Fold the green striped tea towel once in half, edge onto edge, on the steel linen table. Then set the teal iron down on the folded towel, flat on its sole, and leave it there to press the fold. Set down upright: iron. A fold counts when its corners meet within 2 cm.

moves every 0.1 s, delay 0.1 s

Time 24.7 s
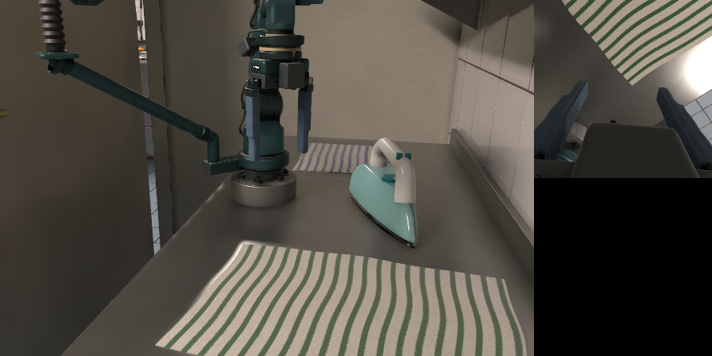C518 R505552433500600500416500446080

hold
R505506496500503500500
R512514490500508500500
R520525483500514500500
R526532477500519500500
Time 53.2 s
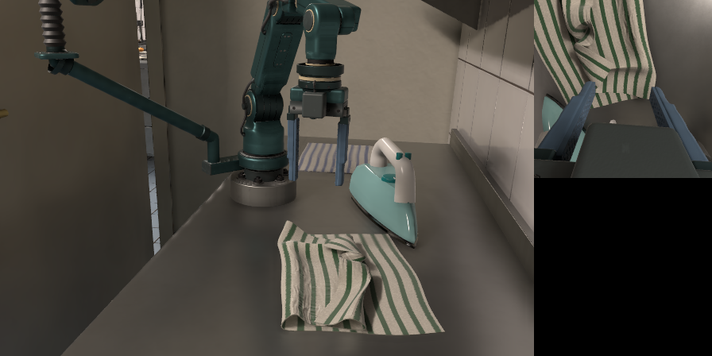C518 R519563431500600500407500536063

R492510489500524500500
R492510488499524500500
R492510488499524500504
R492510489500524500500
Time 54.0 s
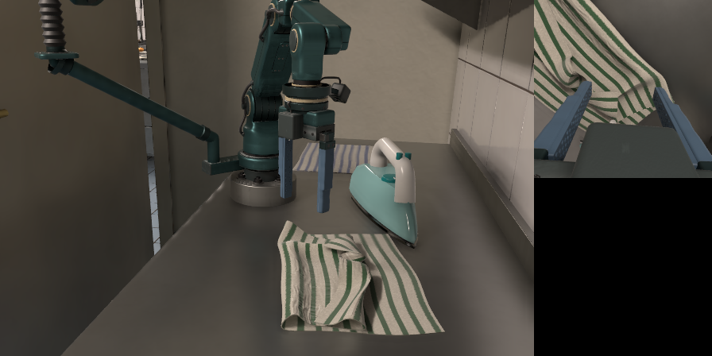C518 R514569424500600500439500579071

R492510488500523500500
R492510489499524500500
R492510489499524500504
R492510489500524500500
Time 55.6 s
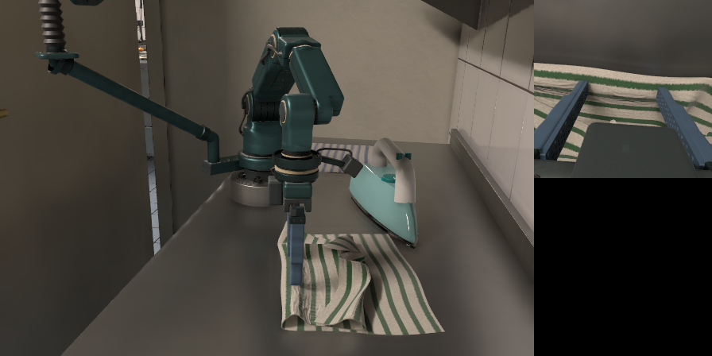C518 R511593415500600500500500600079

R485505503500495500500
R476501504500490500500
R471501504500484500500
R474501502500480500500
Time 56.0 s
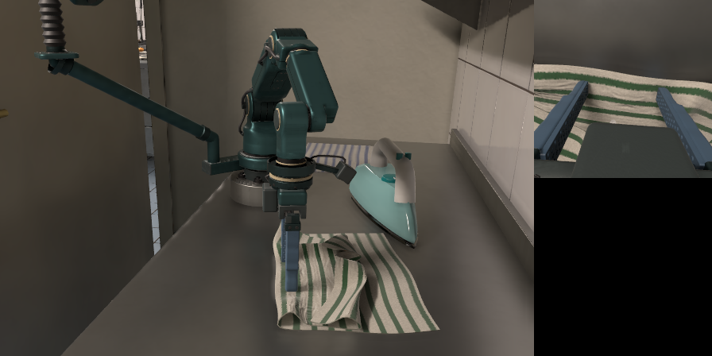C518 R507595416500600500495500600079

R479501500500477500500
R484501499500476500500
R487501498500476501500
R489501498500476501500
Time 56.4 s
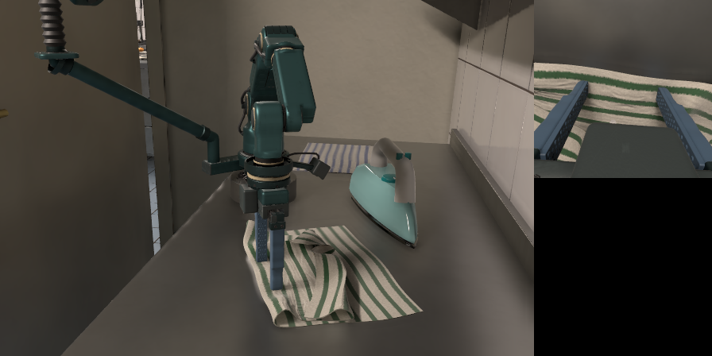C518 R500595417501600500472500596079

R490501497500476501500
R492501497500475500500
R494501496500475500500
R496501496500475500500
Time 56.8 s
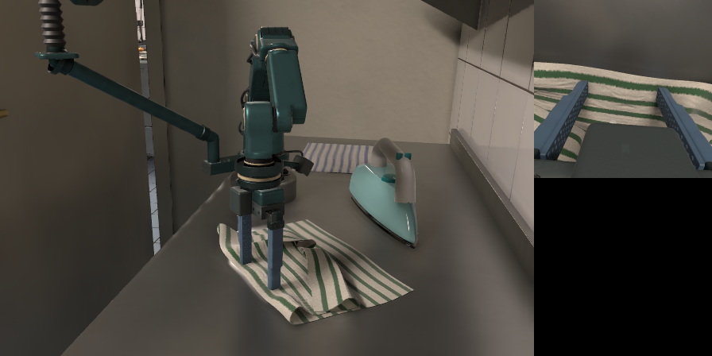C518 R497595416500600500448500585079

R496501496500476500500
R496501496500476500500
R496501496500476500500
R497501496500475500500
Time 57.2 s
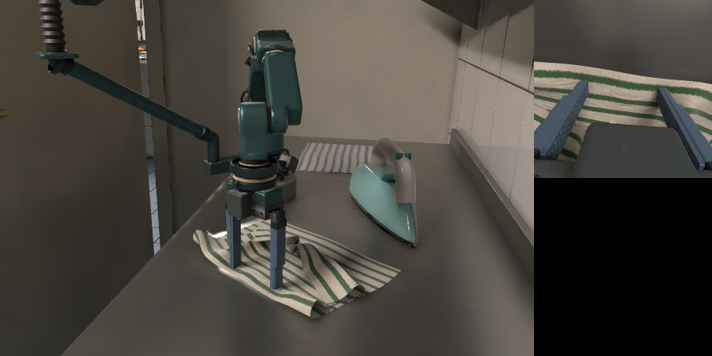C518 R495595415500600500427500568079

R497501497500475500500
R497501498500475500500
R498501499500475500500
R498501499500475500500
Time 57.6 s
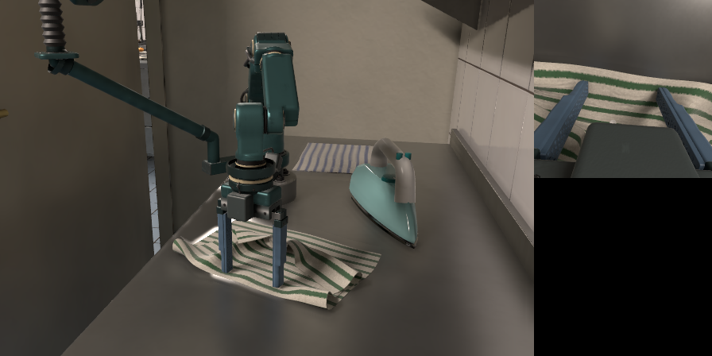C518 R494595414500600500411500546079

R499501500500475500500
R498501500500476500500
R499501500500476500500
R499501500500478500500
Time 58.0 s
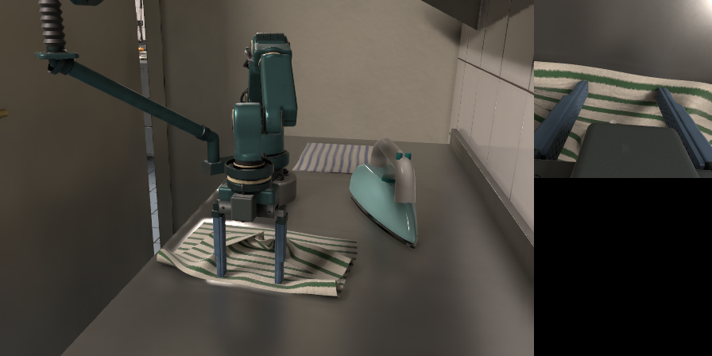C518 R494595413500600500402500520079

R499501500500482500500
R499501501500488500500
hold
hold
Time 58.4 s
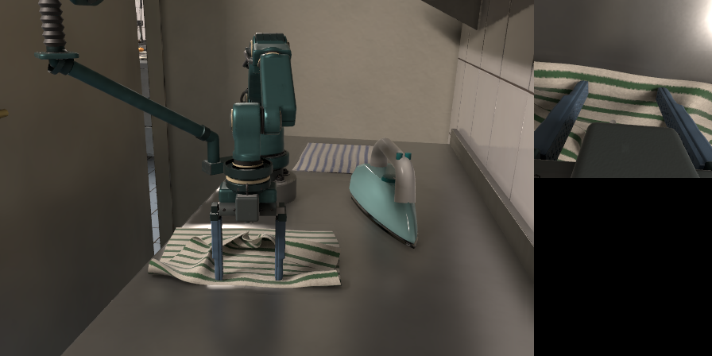C518 R493595413500600500400500499079

hold
hold
R501501500500496500500
R501501500500492500500
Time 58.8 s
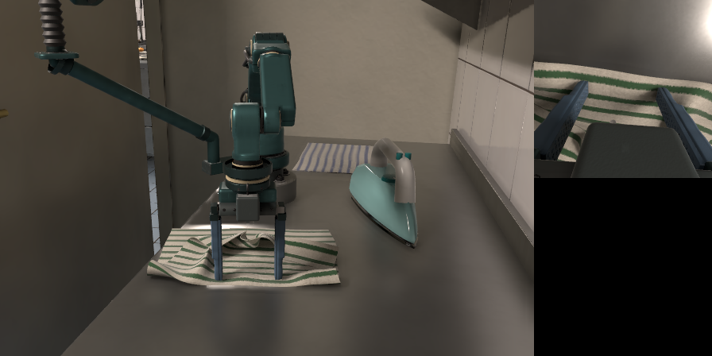C518 R493595414500600500400500496079

R501501501500486500500
R502501502500482500500
R502501503500479500500
R502501503500477500500
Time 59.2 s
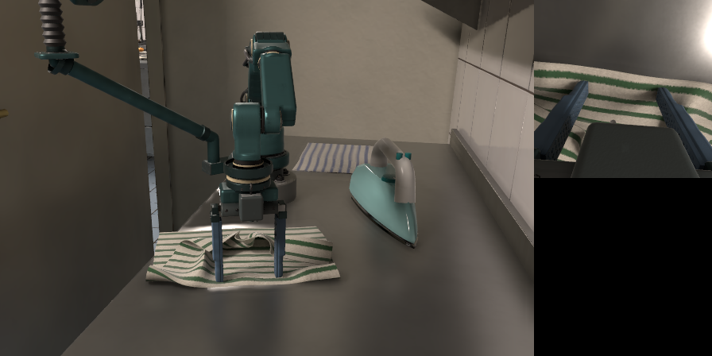C518 R493595414500600500402500482079

R502501503500476500500
R502501502500476500500
R503501502500476500500
R503501503500477500500
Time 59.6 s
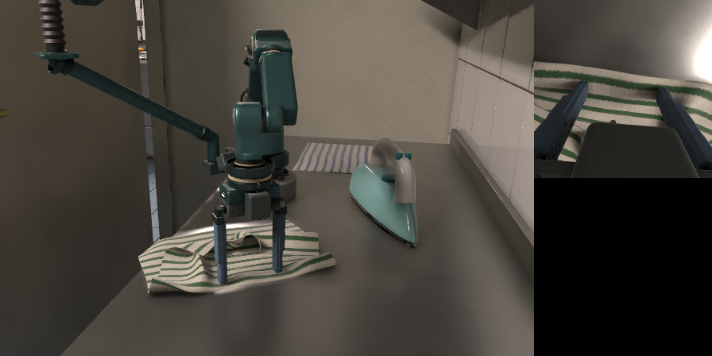C518 R494595415500600500411500455079

R502501503500476500500
R501501504500476500500
R499501504500476500500
R497501505500477500500
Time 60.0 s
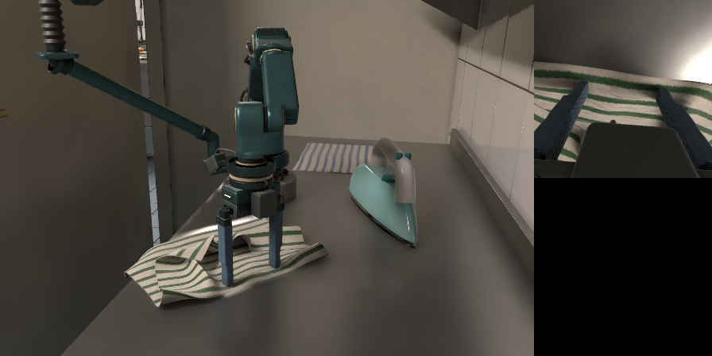C518 R494595416500600500424500435079

R496501506500477500500
R495501507500476500500
R495501507500476500500
R494501507500476500500
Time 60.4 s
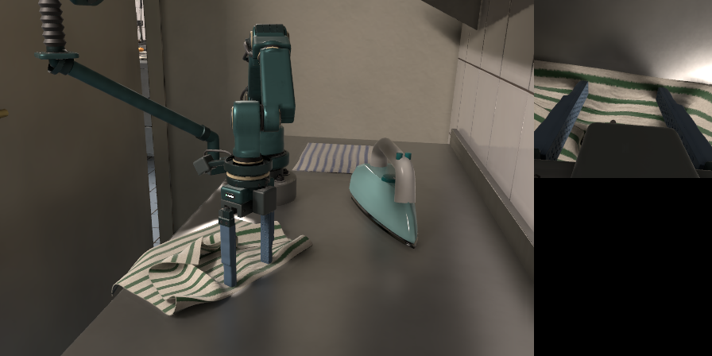C518 R493595418500600500445500416079

R494501507500477500500
R492501507500477500500
R486501509500478501500
R477501511500480501500
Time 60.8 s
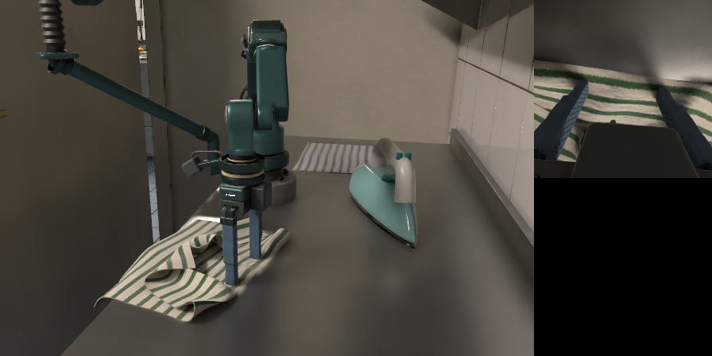C518 R491595420501600500465500406079

R467501513500484501500
R460501513500488500500
R461501513500492500500
R466501511500495500500
